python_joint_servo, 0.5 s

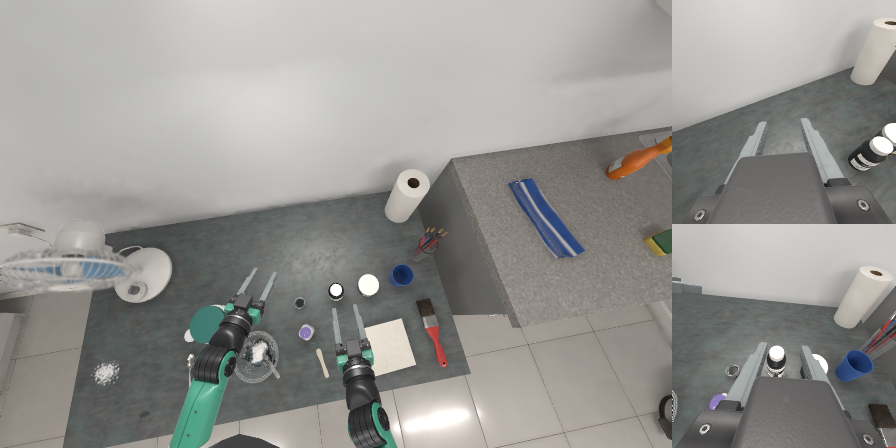R joints -46 -24 111 -26 -33 31, 275 1 259, 73 41 -54, 49 -87 0, 46. L joints 12 -33 115 8 -25 -10, 292 248 259, 83 12 -54, 14 -99 0, 46. Torso joints 562. Base. Head 19 69. Camera 253 19 943, 34 12 -93, 33 -94 0
right.servo_j([-0.798, -0.424, 1.931, -0.452, -0.571, 0.546])
right.gripper.move(0.046)
left.servo_j([0.210, -0.576, 2.007, 0.140, -0.437, -0.167])
left.gripper.move(0.046)
torso.move(0.562)
base.move(0.000, 0.000, 0.000)
head.move(0.339, 1.200)

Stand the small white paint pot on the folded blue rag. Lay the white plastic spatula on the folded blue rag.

right.servo_j([-0.795, -0.426, 1.932, -0.450, -0.570, 0.542])
left.servo_j([0.203, -0.577, 2.008, 0.132, -0.437, -0.155])
base.move(0.017, 0.050, -0.074)
